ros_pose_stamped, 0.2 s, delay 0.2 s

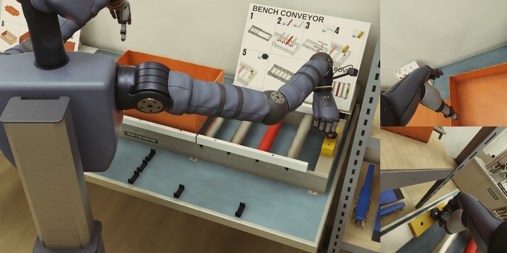R 285 -739 121, 0 1 -100, -99 -13 0, 0, tips 14 36 123, 16 58 124, 7 45 63, -10 43 56, -22 42 51. L 587 -85 334, 0 0 -100, -100 0 0, 96, tips 15 12 123, 21 -106 124, 4 -106 125, -13 -107 122, -28 -104 102. Base. Camera -959 -361 1132, 78 3 -62, 3 -100 -2
right_pose: {position: {x: 0.2846, y: -0.7391, z: 0.1210}, orientation: {x: -0.753, y: 0.659, z: 0.003, w: 0.001}}
right_gripper: {position: 0.0004}
right_thumb: {thumb_x: 0.0139, thumb_y: 0.0360, thumb_z: 0.1225}
right_index: {index_x: 0.0161, index_y: 0.0580, index_z: 0.1235}
right_middle: {middle_x: 0.0068, middle_y: 0.0448, middle_z: 0.0628}
right_ring: {ring_x: -0.0099, ring_y: 0.0431, ring_z: 0.0563}
right_little: {little_x: -0.0218, little_y: 0.0421, little_z: 0.0511}
left_pose: {position: {x: 0.5874, y: -0.0848, z: 0.3338}, orientation: {x: 0.707, y: -0.707, z: 0.000, w: 0.000}}
left_gripper: {position: 0.0960}
left_thumb: {thumb_x: 0.0150, thumb_y: 0.0120, thumb_z: 0.1231}
left_index: {index_x: 0.0211, index_y: -0.1056, index_z: 0.1242}
left_middle: {middle_x: 0.0040, middle_y: -0.1062, middle_z: 0.1253}
left_ring: {ring_x: -0.0126, ring_y: -0.1069, ring_z: 0.1215}
left_little: {little_x: -0.0281, little_y: -0.1044, little_z: 0.1022}
base: {forward: 0.0000, left: 0.0000, turn_left: 0.000}

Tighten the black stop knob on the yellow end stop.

right_pose: {position: {x: 0.2840, y: -0.7402, z: 0.1210}, orientation: {x: -0.753, y: 0.658, z: 0.003, w: 0.001}}
right_gripper: {position: 0.0253}
right_thumb: {thumb_x: 0.0150, thumb_y: 0.0191, thumb_z: 0.1243}
right_index: {index_x: 0.0150, index_y: 0.0736, index_z: 0.1257}
right_middle: {middle_x: 0.0058, middle_y: 0.0437, middle_z: 0.0705}
right_ring: {ring_x: -0.0098, ring_y: 0.0398, ring_z: 0.0621}
right_little: {little_x: -0.0208, little_y: 0.0392, little_z: 0.0591}
left_pose: {position: {x: 0.5872, y: -0.0852, z: 0.3339}, orientation: {x: 0.707, y: -0.707, z: 0.000, w: 0.000}}
